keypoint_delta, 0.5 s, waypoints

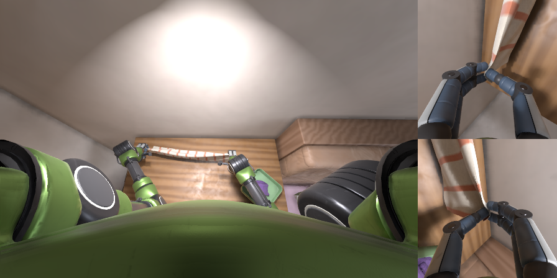R 133 854 278, 1 69 73, 1 -73 69, 0, tips 0 -6 143, 12 7 145, -12 6 144. L -408 896 329, 1 78 63, 0 63 -78, 0, tips 0 6 142, 12 -7 144, -12 -7 144. Base. Head 0 66. Camera 1821, 0 91 41, 100 0 0

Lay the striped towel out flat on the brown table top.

R492510395500533453500541459t500517490i500487494m500487494 L497542419501523454501530459t500484491i500512494m500513494 B500500500 E500500
